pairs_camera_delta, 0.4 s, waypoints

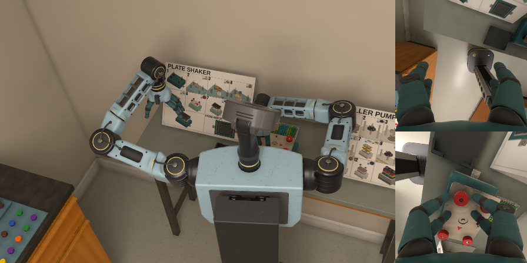R 269 45 1972, 12 66 74, 2 -75 66, 38, tips 19 -27 131, 19 27 131, -19 27 131, -19 -27 131. L -126 -74 1819, 12 66 74, 98 1 -18, 112, tips 19 66 131, 19 -66 131, -19 -66 131, -19 66 131. Base. Camera 1638, -12 -65 -75

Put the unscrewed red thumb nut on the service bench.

R: position x=+3 y=+0 z=+0 rotation rx=+0.1 ry=+0.8 rz=+0.7 grip=+1 thumb thumb_x=+0 thumb_y=+0 thumb_z=+0 index index_x=+0 index_y=+0 index_z=+0 middle middle_x=+0 middle_y=+1 middle_z=+0 ring ring_x=+0 ring_y=+0 ring_z=+0 | L: position x=+0 y=+0 z=+0 rotation rx=+0.1 ry=-0.1 rz=+0.0 | base forward=+0 left=+0 turn_left=+0.0
